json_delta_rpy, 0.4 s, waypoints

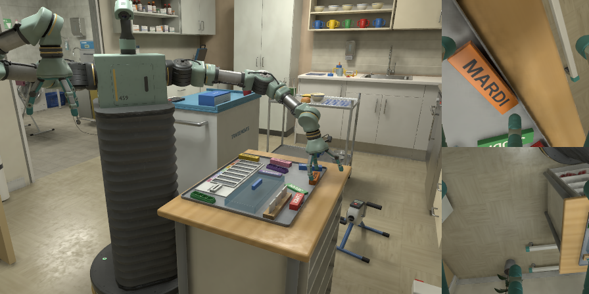R 374 -253 392, 0 0 -100, 0 100 0, 142, tips 0 -82 147, 71 41 147, -71 41 147. L 428 719 54, 24 21 -95, 69 64 32, 131, tips 0 74 146, 63 -37 147, -63 -37 147. Base. Camera 1453 -160 584, -88 35 -31, 37 93 0

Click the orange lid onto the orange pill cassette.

{"right": {"position": {"x": -0.1, "y": -0.1, "z": 0.0}, "rotation": {"roll": 0.1, "pitch": 0.0, "yaw": 0.0}}, "left": {"position": {"x": -5.4, "y": -5.1, "z": 3.6}, "rotation": {"roll": 0.3, "pitch": 0.7, "yaw": -1.0}, "grip": 0.72, "thumb": {"thumb_x": 0.0, "thumb_y": -14.0, "thumb_z": 0.0}, "index": {"index_x": -13.3, "index_y": 8.8, "index_z": -0.4}, "middle": {"middle_x": 12.6, "middle_y": 8.0, "middle_z": -0.4}}}
